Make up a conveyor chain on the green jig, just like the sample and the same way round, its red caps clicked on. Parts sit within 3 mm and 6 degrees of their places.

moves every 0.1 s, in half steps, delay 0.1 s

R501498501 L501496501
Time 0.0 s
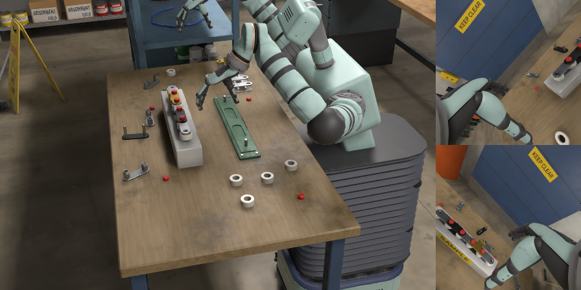C532 R473646666500600501402500482081t513490603i518589604m503589605e517635736 L492666569500600501598500519081t513510603i518411604m503410605e559662530

R492510497m500499500
R478530491500502500500t500501500
R462550483t500503501i500498501
R448566477500504500500t500511502i500492502m500495500
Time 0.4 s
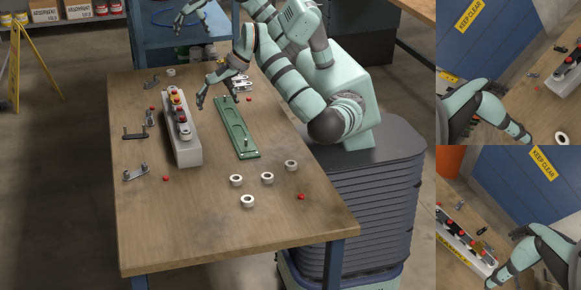C532 R470651665501600501402501482081t513490603i518589604m503589605e515636735 L492666570500600501598500519081t513510603i518411604m503410605e558662530

R443576474t500501501i500498501m500498500
R444578470499504501500t500501500i500499500
R446576469t500497500m500499500
R446576469499504501500m500499500 L504496502
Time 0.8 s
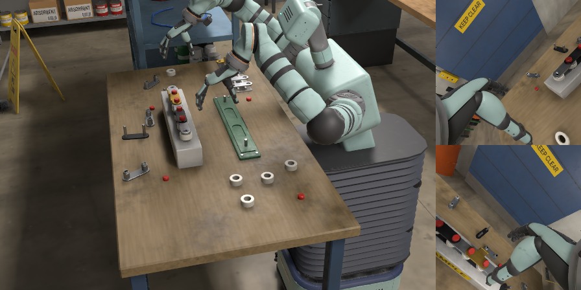C532 R457668658501600501401501485079t513494604i518585605m503586605e507643731 L492666569500600501598500519081t513510603i518411604m503410605e558662530

R444578470t500501500i500499500m500498500
R443578471499504501500t500501500m500499500
R441578473500504503500t500502500i500498500m500499500
R443578471500504503500t500510502i500493501m500496500
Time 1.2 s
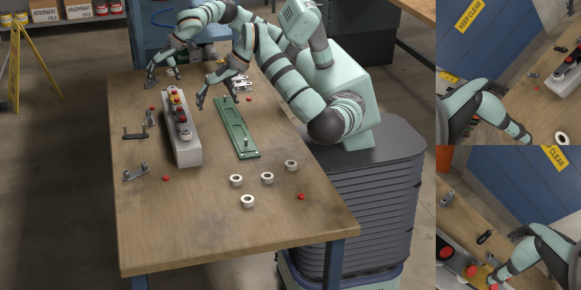C532 R444686651501600501401501488077t513495605i518584605m503585605e499651723 L492666569500600501598500519081t513510603i518411604m503410605e559662530

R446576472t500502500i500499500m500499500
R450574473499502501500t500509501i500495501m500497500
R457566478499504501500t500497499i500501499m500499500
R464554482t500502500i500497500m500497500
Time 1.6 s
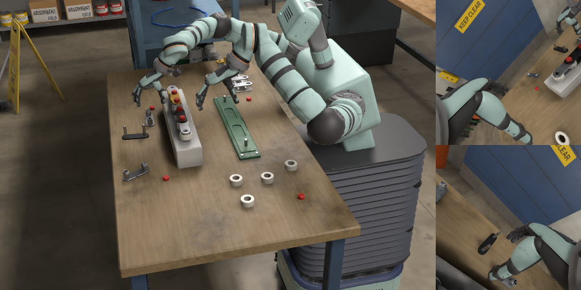C532 R433703644501600501400502490066t513502606i518579606m503582605e493661714 L492666569500600501598500519081t513510603i518411604m503410605e559662530

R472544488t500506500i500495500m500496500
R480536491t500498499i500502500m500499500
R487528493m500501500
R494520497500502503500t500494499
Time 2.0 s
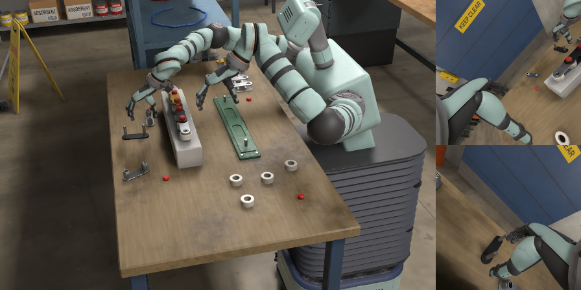C532 R427713641501600501400501491064t513502605i518578606m504579605e490668708 L492666569500600501598500519081t513510603i518411604m503410605e559662530

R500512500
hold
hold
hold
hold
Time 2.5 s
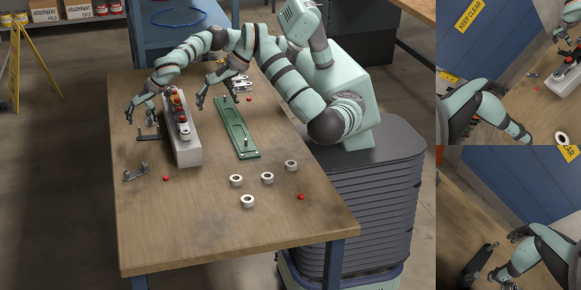C532 R426716640500600501400500492070t513498604i518581606m503581605e490670707 L492666569500600501598500519081t513510603i518411604m503410605e559662530

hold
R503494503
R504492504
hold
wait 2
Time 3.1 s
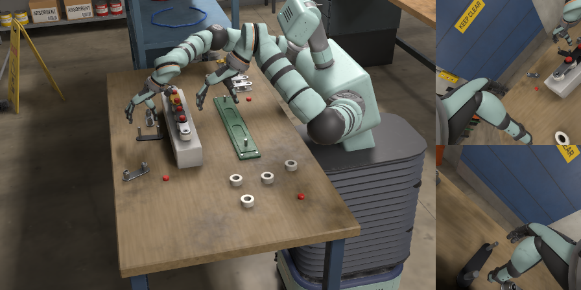C532 R426715641500600501400500492070t513498604i518581606m503581605e490670707 L492666569500600501598500519081t513510603i518411604m503410605e559662530

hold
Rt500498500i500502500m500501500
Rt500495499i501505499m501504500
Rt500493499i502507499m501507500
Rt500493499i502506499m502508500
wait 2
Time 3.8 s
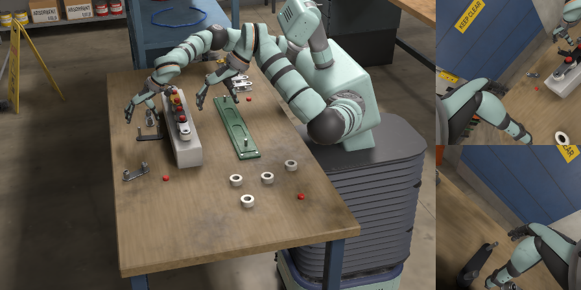C532 R426715641500600501400500492081t513490603i520589604m505588605e490670707 L492666569500600501598500519081t513510603i518411604m503410605e559662530

hold
hold
R511488500499500496500t500505501i500496501m500495500
R520482498500500492500t500508502m500496500
R524482496500500489500t500505501i500499500m500499500
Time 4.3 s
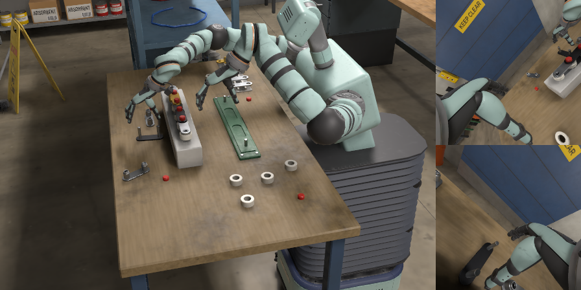C532 R427714640502600501400502492081t513492604i520587605m506587605e490669707 L492666569500600501598500519081t513510603i518411604m503410605e559662530

R530488494500500486500t500508500i500496500m500495500
R531494492500502486500t500511500i500490500m500490500
R531500492500502486500t500511500i500487500m500488500
R528504495502500487500t500511500i500489500m500488500
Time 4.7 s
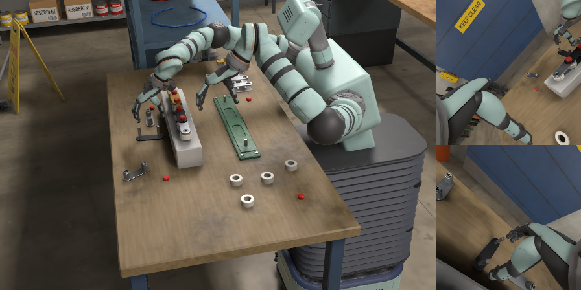C532 R434713638512599501401512493063t513503605i520578605m505579605e491667706 L492666569500600501598500519081t513510603i518411604m503410605e559662530

R524506496502500490500t500512500i500488500m500488500
R517508498499500493500t500511500i500488500m500488500
R511508500499500496500t500504500i500495500m500495500
Rt500503500i500495500m500495500
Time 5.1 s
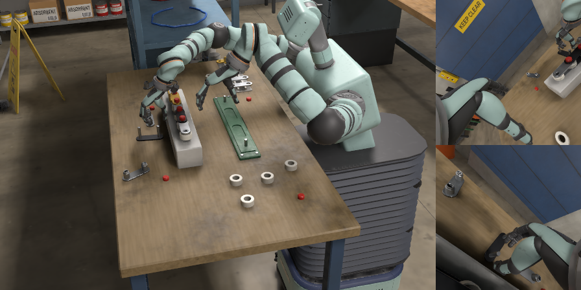C532 R438715637519598502402519493036t513516605i520564605m505565605e491667705 L492666569500600501598500519081t513510603i518411604m503410605e559662530

Rt500506499i500497499m500497499
Rt501516496i499491498m500492498
R501498501t500502500i500498500m500498500
Rt500498501m500499501
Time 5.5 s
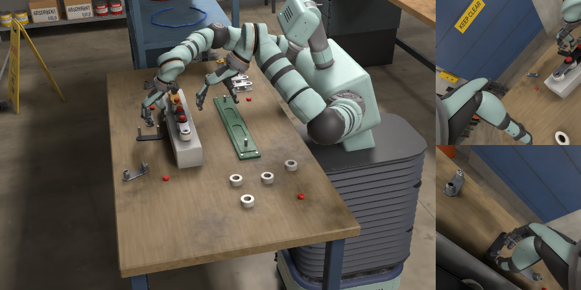C532 R439715637519598502402519493021t513525603i519558604m505559604e491667705 L492666569500600501598500519081t513510603i518411604m503410605e559662530

R501504501t499495501m500501501
R501512501t500503500i500499500m500498500
R501524504t500501500i500501500m500499500
R501534504t500504499i500498499m500498499e490532498
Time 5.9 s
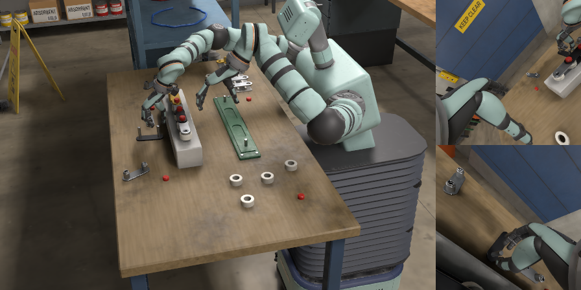C532 R438718637519598502402519493024t513523604i520559605m505559605e491668705 L492666569500600501598500519081t513510603i518411604m503410605e559662530

R503536503500500500500t500499500i500499500m500498500
R503530503t500501500m500499500
R503520503t500505499i500498500m500498499 L503496503
R501512501t501508498i500497499m500497499
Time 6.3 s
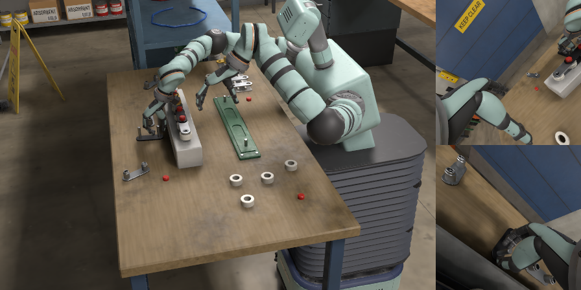C532 R438725638519598502402519493021t513524604i520558605m505557605e489673706 L492666569500600501598500519081t513510603i518411604m503410605e559662530

R501504501t500497501i500499501m500500501
Ri500500501m500501501
hold
hold
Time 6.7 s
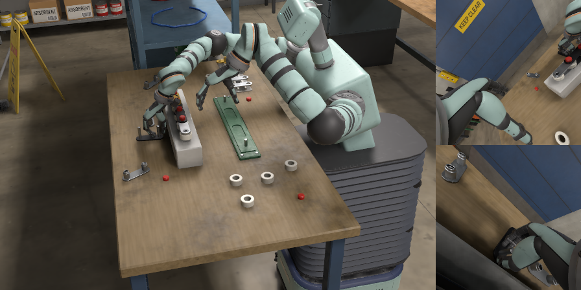C532 R438727637519598502402519493020t513524604i520556606m505557605e489674706 L492666569500600501598500519081t513510603i518411604m503410605e559662530

Rt500503500i500496500m500497500
Rt500506500i500494500m500495500
Rt500506500i500494500m500495500
Rt500506500i500494500m500495500
Rt500505500i500494500m500495500
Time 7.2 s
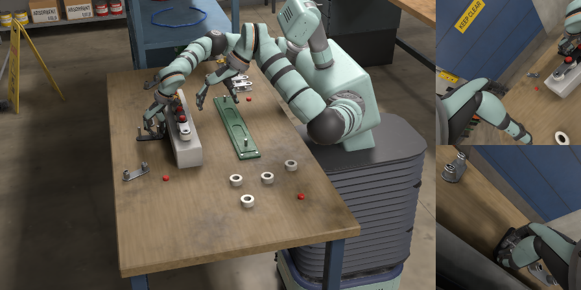C532 R438727637519598502402519493013t513527605i520551606m505553605e489674706 L492666569500600501598500519081t513510603i518411604m503410605e559662530

Rt500505500i500494500m500495500
Rt500500499i500493499m500495500
Rt500500499i500498499m500495500
Rt500505498i499497498m500499499
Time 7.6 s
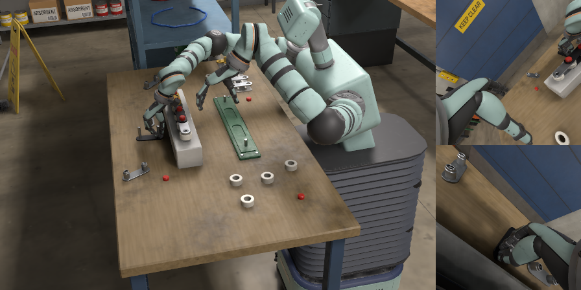C532 R438727637519598502402519493004t513530605i520546606m506547606e489674706 L492666569500600501598500519081t513510603i518411604m503410605e559662530

Rt501511497i499497498m500499498
Ri499497499
Rm500497499
Rt501508498i499496499
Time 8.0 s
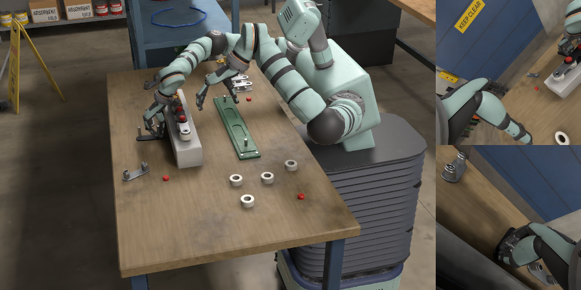C532 R438727637519598502402519493003t513531604i520545605m506548605e489674706 L492666569500600501598500519081t513510603i518411604m503410605e559662530

Ri499495499m499496498
hold
R503494503
R503472503
R501446501
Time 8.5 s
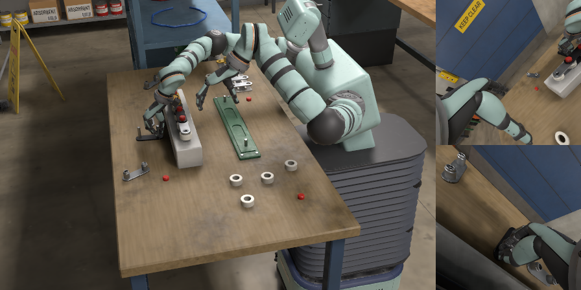C532 R438726638519598502402519493002t513532605i521545606m505547605e489674706 L492666569500600501598500519081t513510603i518411604m503410605e559662530

R504424502500502500500
R508410503500504500500
R515398508500508503500t501508498i498494498
R524392511501514504500t501508497
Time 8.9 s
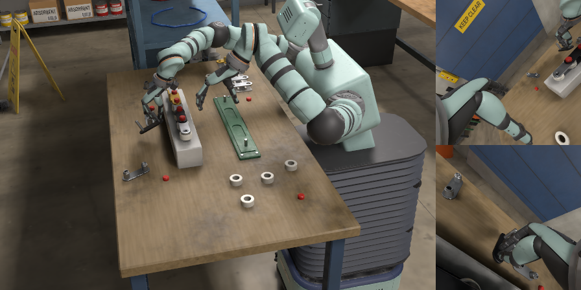C532 R439709638519598502402519495001t513533604i521545606m505547605e491666705 L492666569500600501598500519081t513510603i518411604m503410605e559662530

R536398515500522506500t501509497m500496498
R548410518500528506500
R555428520501534507500i498493497
R557448520503536509500
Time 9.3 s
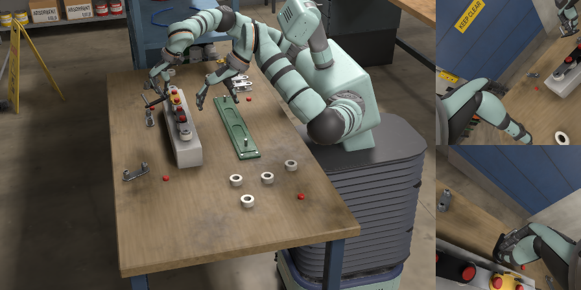C532 R447689641515599498402515513000t513534604i521546606m505547605e497653706 L492666569500600501598500519081t513510603i518411604m503410605e559662530

R559466519504536507500
R560478520504536507500
R560488520504536507500e514480500
R557496523504538507500
